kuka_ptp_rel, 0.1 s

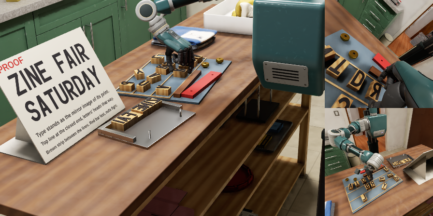R joints 92 43 -107 77 111 -108 -154, 494 -261 35, 0 0 -100, -99 -12 0, 30, tips 15 16 125, 15 78 126, 6 43 74, -10 41 66, -21 39 59. Torso joints 670. Base. Camera -291 1236 664, 45 -79 -41, -88 -48 -5

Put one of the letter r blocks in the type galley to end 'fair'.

PTP_REL {A1 -0.04, A2 0.07, A3 0.00, A4 0.08, A5 -0.04, A6 0.05, A7 0.01}
